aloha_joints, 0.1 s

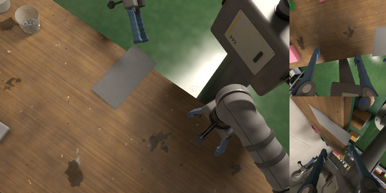R joints 73 102 -105 126 -40 51 2, 316 -280 71, 21 87 -44, -56 -26 -78, 80. L joints 102 45 -73 124 -118 135 -146, 379 170 258, 0 0 -100, 3 -100 0, 124. Camera 775 247 1261, -27 -25 -93, -85 52 11
[1.779, 0.790, -1.267, 2.156, -2.062, 2.352, -2.543, 1.00, 1.278, 1.783, -1.840, 2.197, -0.697, 0.886, 0.040, 0.64]

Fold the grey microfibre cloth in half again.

[1.780, 0.789, -1.268, 2.155, -2.062, 2.353, -2.543, 1.00, 1.428, 1.791, -2.243, 2.111, -0.334, 0.886, -0.645, 0.64]
